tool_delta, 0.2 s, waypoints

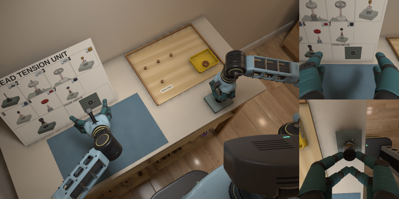R 280 963 470, -1 100 0, 46 0 -89, 21, tips 18 -18 130, 19 20 131, -19 6 127, -19 -5 126. L -219 911 360, -42 57 71, 86 0 51, 112, tips 19 66 131, 19 -66 131, -19 -66 131, -19 66 131. Base. Camera 1062, 0 91 42, 100 0 0

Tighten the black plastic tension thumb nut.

R501493500500500542485t500519493i500470486m500485492r500515492 L500500500
